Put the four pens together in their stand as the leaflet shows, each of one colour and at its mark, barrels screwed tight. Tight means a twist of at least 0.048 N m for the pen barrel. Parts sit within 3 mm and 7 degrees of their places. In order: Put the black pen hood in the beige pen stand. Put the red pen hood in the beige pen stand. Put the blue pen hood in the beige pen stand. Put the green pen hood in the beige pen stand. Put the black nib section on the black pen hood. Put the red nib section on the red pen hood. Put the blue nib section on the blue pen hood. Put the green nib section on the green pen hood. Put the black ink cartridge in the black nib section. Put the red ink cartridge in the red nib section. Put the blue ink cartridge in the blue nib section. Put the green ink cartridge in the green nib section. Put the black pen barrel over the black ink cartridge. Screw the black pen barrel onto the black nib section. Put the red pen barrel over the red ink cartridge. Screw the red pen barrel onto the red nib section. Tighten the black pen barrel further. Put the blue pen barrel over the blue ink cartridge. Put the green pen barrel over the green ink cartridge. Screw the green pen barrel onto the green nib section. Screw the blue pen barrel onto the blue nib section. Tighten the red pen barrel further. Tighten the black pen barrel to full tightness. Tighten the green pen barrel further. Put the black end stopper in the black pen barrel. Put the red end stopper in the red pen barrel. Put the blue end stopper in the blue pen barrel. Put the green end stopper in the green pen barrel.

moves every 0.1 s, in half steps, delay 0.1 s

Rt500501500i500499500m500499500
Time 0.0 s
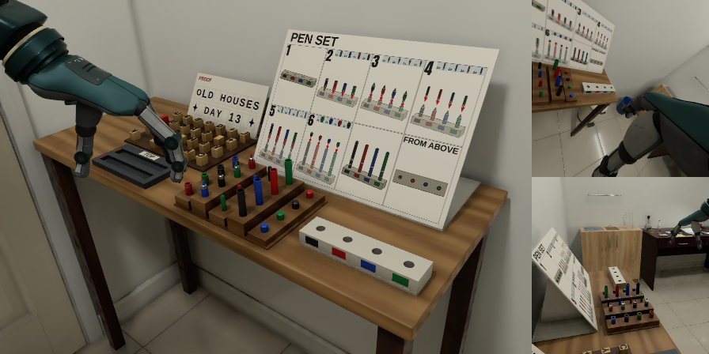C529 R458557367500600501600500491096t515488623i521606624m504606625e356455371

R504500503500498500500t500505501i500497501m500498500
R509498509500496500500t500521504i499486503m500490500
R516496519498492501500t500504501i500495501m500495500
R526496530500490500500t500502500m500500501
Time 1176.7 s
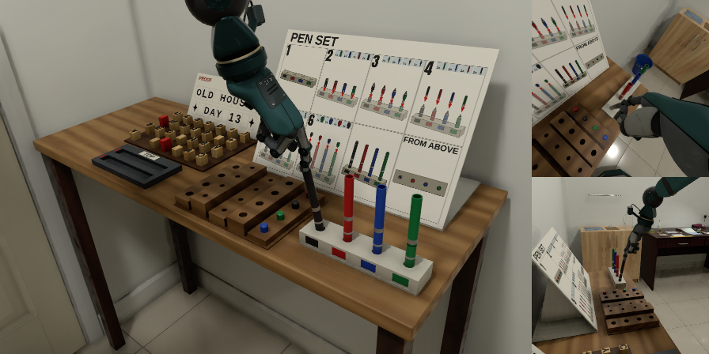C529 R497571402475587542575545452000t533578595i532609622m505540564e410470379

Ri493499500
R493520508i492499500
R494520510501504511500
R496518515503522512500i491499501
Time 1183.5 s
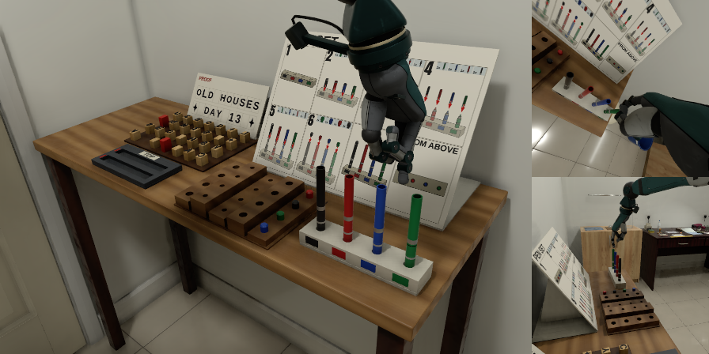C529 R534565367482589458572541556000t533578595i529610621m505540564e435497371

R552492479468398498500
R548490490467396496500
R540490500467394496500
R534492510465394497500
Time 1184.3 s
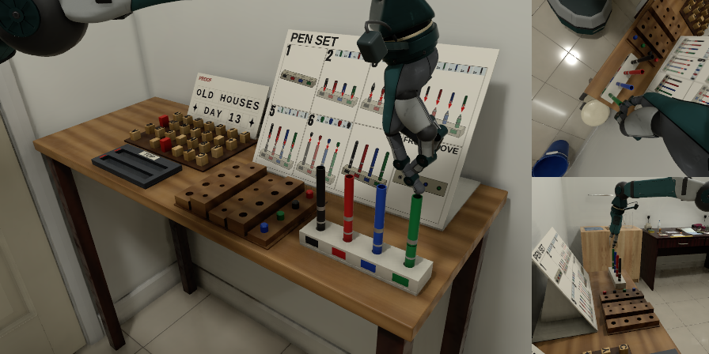C529 R553561368566562458467575558000t533578595i529610621m505540564e442512373

R505498529471416496500
R500500522479438497500
R497502512488466499500
hold
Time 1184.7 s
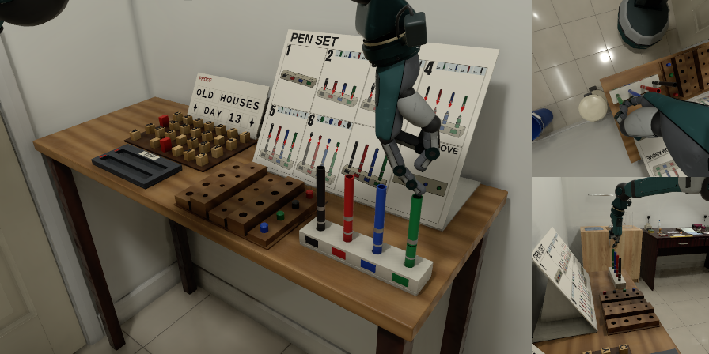C529 R555560375583555488447583518000t533578595i529610621m505540564e439504375

R500500500500498500500
hold
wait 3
R499502503
R498504505
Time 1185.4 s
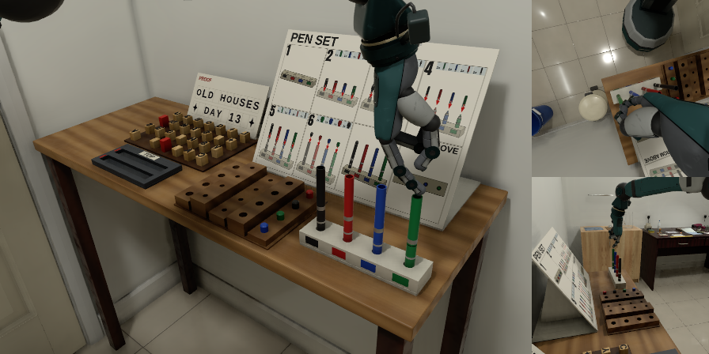C529 R555560375583555490447583516000t533578595i529610621m505540564e438503375

R498506505
R499508503
R500508500
R500508500
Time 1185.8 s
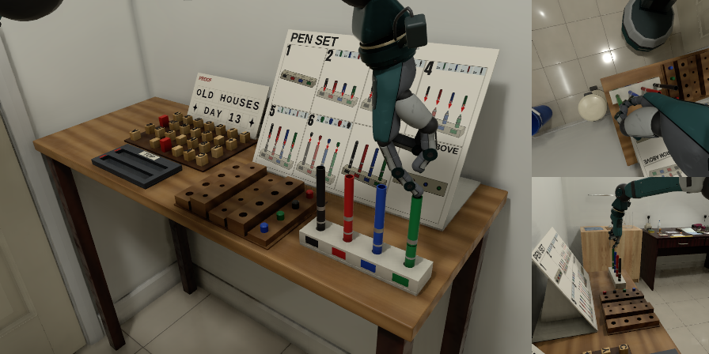C529 R554562376583555490447583517000t533578595i529610621m505540564e438503375

R500506500
R498506501
R500508500
R500508500
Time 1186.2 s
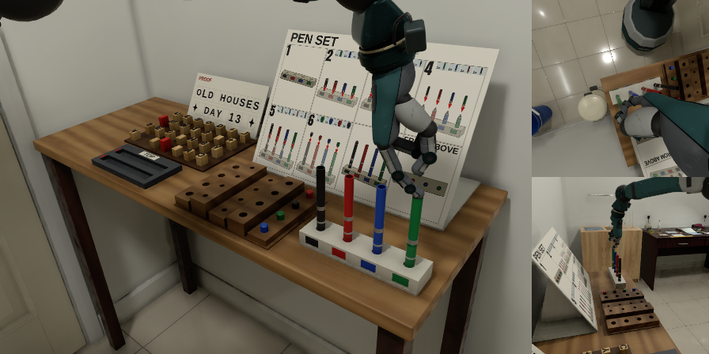C529 R554563376583555490447583517000t533578595i529608622m505540564e438503375

R497508499i500503499
R495508498499500503500i500505499
R492508497500500504500
R492510497500500504500i501507498
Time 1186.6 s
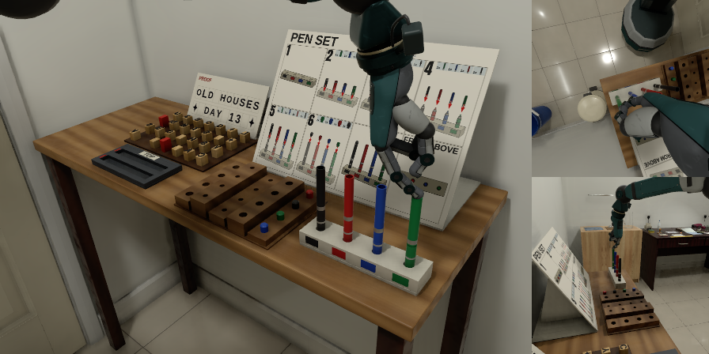C529 R553563376583556490446583516000t533578595i528606623m505540564e438503375

R489510496499500507500i501505498
R488512495499500507500i501508496
R488514495499500507500i501508496
R488514495500500504500
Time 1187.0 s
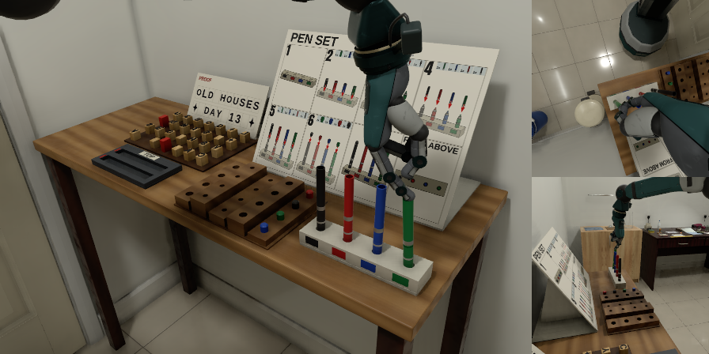C529 R551564375580559490442580516000t533578595i528605623m505540564e438503375

R491514495500500504500i502509497
R495514498
hold
Ri503512496
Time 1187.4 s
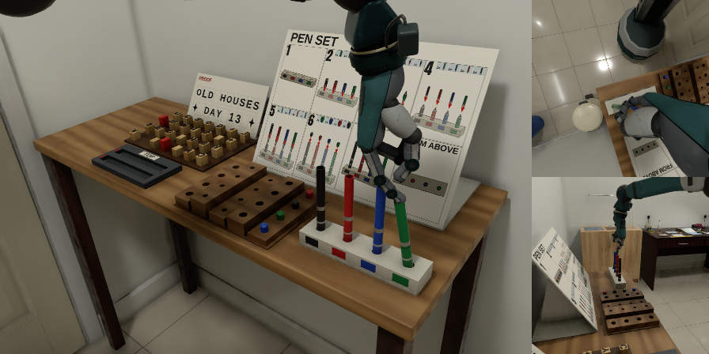C529 R548565375578562490440578516000t533578595i528605623m505540564e438502375

Ri503513495
hold
Ri502511495
Ri502512495
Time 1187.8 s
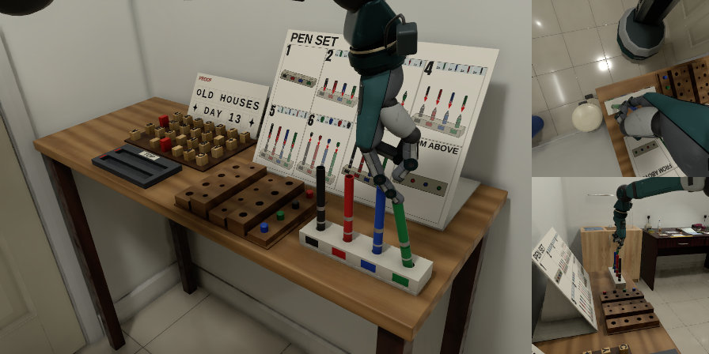C529 R548565375578562490440578516000t533578595i528607623m505540564e438502375

Ri502513494
Ri503514494
R502512495502506499500
R497514486507526496500i503513493
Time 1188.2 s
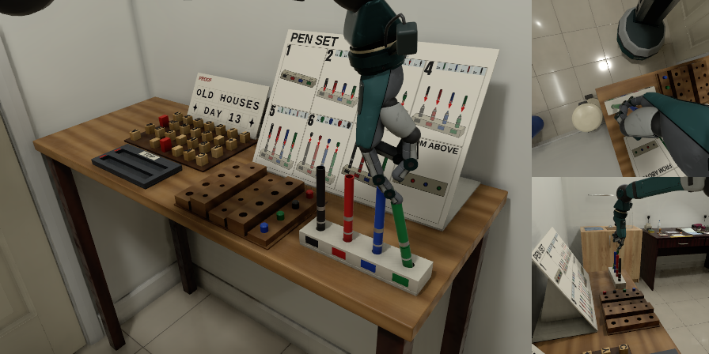C529 R548564375578562489440578516000t533578595i529609622m505540564e438502375

R495518476513550496500i502513493
R491518469516562497500
R491518467518564496500
R489518468518564496500
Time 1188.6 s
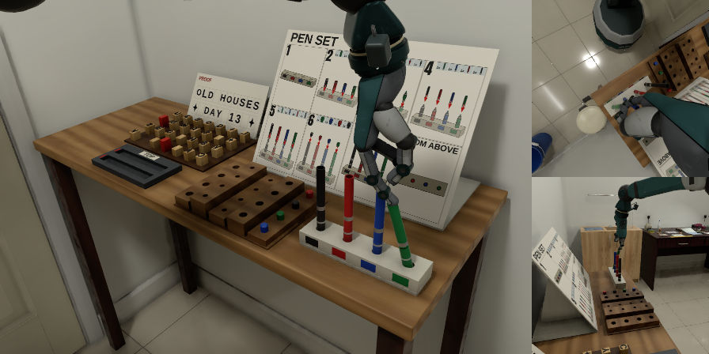C529 R546565369571563469451576543000t533578595i528609621m505540564e437501374

R487520469518566496500i504513494
R487520469519566498500
R487522469519564498500i505512495
R485524469518564500500i505510496
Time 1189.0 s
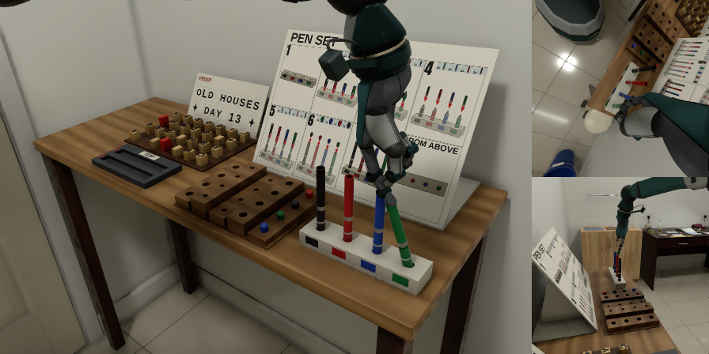C529 R543566364553567448479569569000t533578595i527611621m505540564e436499372

R482524471518564500500i506510495
R480526472518564500500i506509495
R478526473517564498500
R477526476517564498500i506508496
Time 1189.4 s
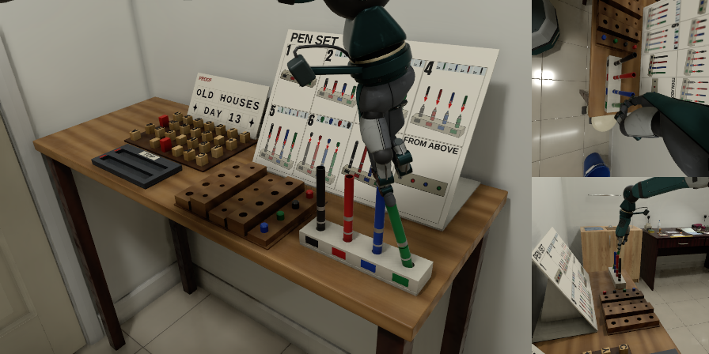C529 R537567361527575440514559580000t533578595i528612620m505540564e436498371

R476526478518564500500i506508496
R474526479518564500500
R473528482518564500500
R473528486519564502500i505506497
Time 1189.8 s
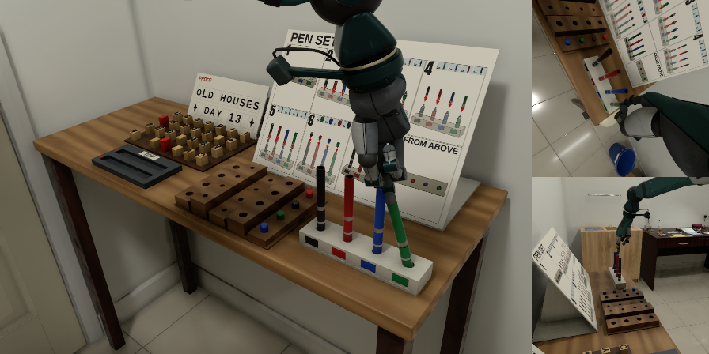C529 R532569361501583445551547572000t533578595i530614619m505540564e433494369

R477526489519562502500
R479526493520562504500
R478526495520564504500i504503499
R478526500520564504500i503502499
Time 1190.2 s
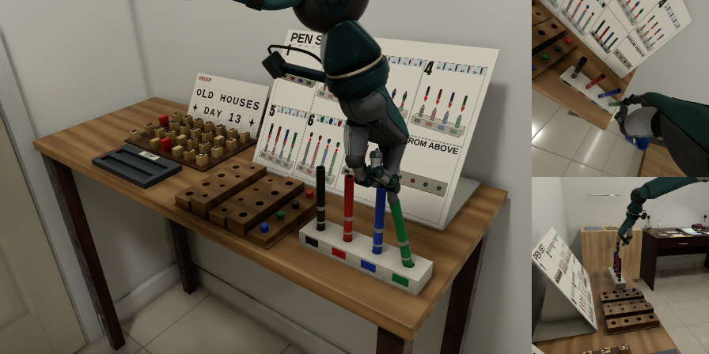C529 R526571363481591463580537548000t533578595i531616618m505540564e431490369

R479526503520562504500i502501500
R482524509521562506500i501500500
R484524512522564505500i500499501
R487522515522564505500i499498501
